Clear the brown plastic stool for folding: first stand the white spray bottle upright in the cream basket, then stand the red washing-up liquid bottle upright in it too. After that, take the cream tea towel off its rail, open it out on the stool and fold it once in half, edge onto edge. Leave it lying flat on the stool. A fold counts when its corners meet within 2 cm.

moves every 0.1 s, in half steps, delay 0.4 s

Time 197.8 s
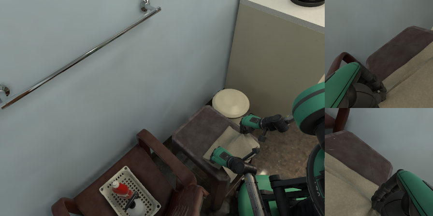C554 R573759388488599504428489568000t516540624i522550626m503545624r488547622l473549609e664662380 L539760353493598517563517425000t515459624i522449626m503453625r488453622l473451609e562702242

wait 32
R496492505496498502500 L497492500502500501500
R493482509492496504500e495476519 L493484505504498501500
R488468516487494507500e497460523 L488470508506496502500
R484458520483492509500e512472492 L487460513510494503500
R476454524479492507500e521488473 L483458515512496504500
R472452529481494505500e515498478 L479460517516498505500
R468462531482496503500e495496509 L474468520518500507500
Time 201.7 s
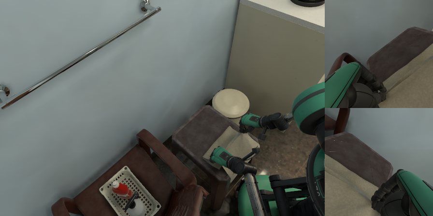C554 R572757389486599500427490567000t516540624i522550626m503545624r488547622l473549609e663657383 L538758354492598519564519426000t515459624i522449626m503453625r488453622l473451609e561702242

R464474533486498502500e481496531 L469478523519502508500
R461494533490500500500e473512534 L465494528519502508500
R459512532e469530529 L462510529518502507500
R461524533e471542520 L465520528515502504500e497494526
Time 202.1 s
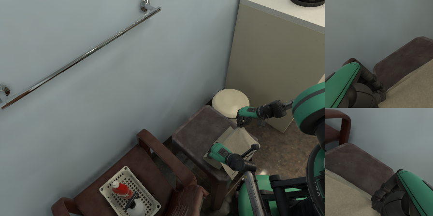C554 R568749393483598488424495565000t516540624i522550626m503545624r488547622l473549609e666656380 L535750357490596526565527429000t515459624i522449626m503453625r488453622l473451609e561702242

R465528531e473546512 L469526526512502504500e491488531
R473524524e478536508 L474522520508502503500
R483518515e483520509 L482518513504502501500
R492508507e492510504
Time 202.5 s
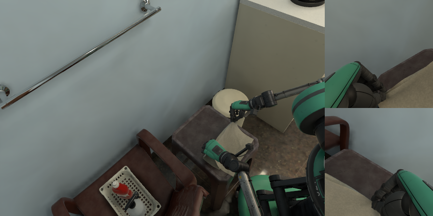C554 R559747401482596480424499564000t516540624i522550626m503545624r488547622l473549609e659660387 L527749364485591540563540433000t515459624i522449626m503453625r488453622l473451609e561701246

R499502502 L499502502
hold
L500500500
hold
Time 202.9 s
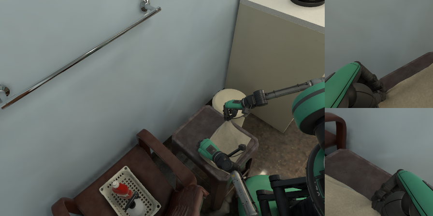C554 R554752405482596480424499564000t516540624i522550626m503545624r488547622l473549609e656665389 L523753368485588544561543434000t515459624i522449626m503453625r488453622l473451609e560700250

hold
hold
R501498498
hold
R501500498
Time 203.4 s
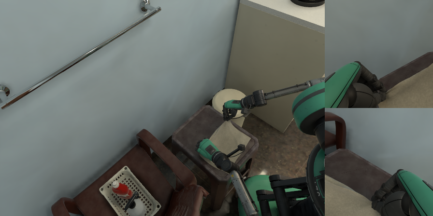C554 R554752405482596480424499565000t516540624i522550626m503545624r488547622l473549609e656665389 L522754369485588544561544434000t515459624i522449626m503453625r488453622l473451609e561700250

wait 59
R500498500 L500498500
R500496500499500502500 L500496500e495506496
Re502498501 Le491514493
Re502502501 L498498499e483524489
Re500502500 Le479530488
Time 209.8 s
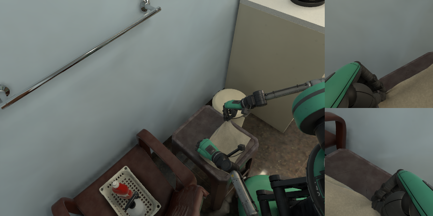C554 R554752405482596480424499565000t516540624i522550626m503545624r488547622l473549609e656665389 L522754369485588544561544434000t515459624i522449626m503453625r488453622l473451609e561700250

Re500500500 Le476538486
Re500500497 Le473542486
Re498498496 L500496500e470548486
Re498498493 Le470550489
